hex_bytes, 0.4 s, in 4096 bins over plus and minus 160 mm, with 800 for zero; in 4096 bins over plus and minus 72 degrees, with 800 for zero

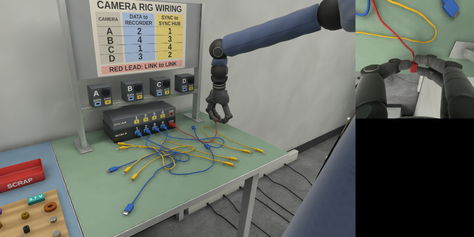R 216 457 1095, 9 99 12, -59 -4 81, 7, tips 0 -19 159, 15 7 160, -15 15 159. Base. Camera 1296, 1 38 93, 100 -2 0

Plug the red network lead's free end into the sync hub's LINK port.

95185470B7BD81365BFFF800800800800800800800800800800800800
